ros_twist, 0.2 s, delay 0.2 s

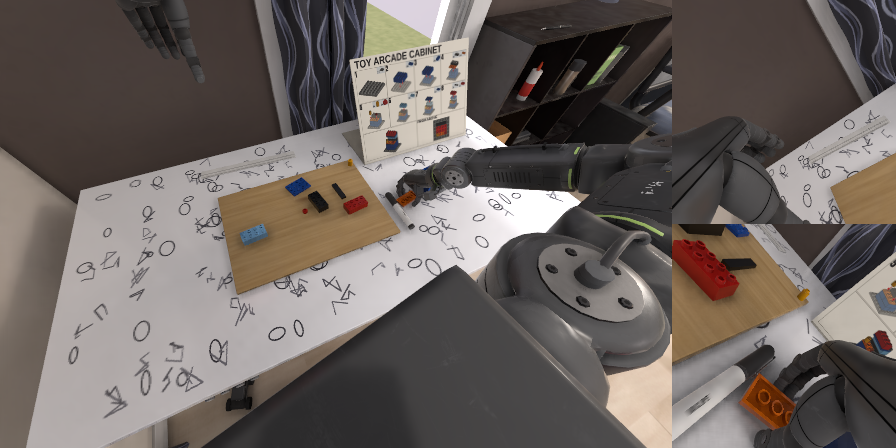R 406 -487 722, 0 0 -100, 100 7 0, 37, tips 13 12 105, 20 61 105, 5 62 105, -8 34 56, -18 33 50. L 562 -82 1121, 0 0 -100, -100 0 0, 81, tips 13 10 103, 18 -89 104, 3 -90 105, -11 -90 102, -24 -88 86. Base. Head -33 55. Camera 113 -42 1277, 48 -32 -82, -55 -84 0

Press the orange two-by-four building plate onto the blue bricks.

right_twist: {linear: {x: 0.000, y: 0.000, z: 0.000}, angular: {x: 0.00, y: 0.00, z: 0.00}}
right_gripper: {position: 0.014}
right_thumb: {thumb_x: 0.000, thumb_y: 0.005, thumb_z: 0.000}
right_index: {index_x: 0.000, index_y: -0.016, index_z: 0.000}
right_middle: {middle_x: 0.000, middle_y: -0.017, middle_z: 0.000}
right_ring: {ring_x: 0.000, ring_y: 0.000, ring_z: 0.000}
right_little: {little_x: 0.000, little_y: 0.000, little_z: 0.000}
left_twist: {linear: {x: 0.000, y: 0.000, z: 0.000}, angular: {x: 0.00, y: 0.00, z: 0.00}}
left_gripper: {position: 0.081}
left_thumb: {thumb_x: 0.000, thumb_y: 0.000, thumb_z: 0.000}
left_index: {index_x: 0.000, index_y: 0.000, index_z: 0.000}
left_middle: {middle_x: 0.000, middle_y: 0.000, middle_z: 0.000}
left_ring: {ring_x: 0.000, ring_y: 0.000, ring_z: 0.000}
left_little: {little_x: 0.000, little_y: 0.000, little_z: 0.000}
cmd_vel: {linear: {x: 0.000, y: 0.000}, angular: {z: 0.00}}
head: {pan: 0.00, tilt: 0.00}
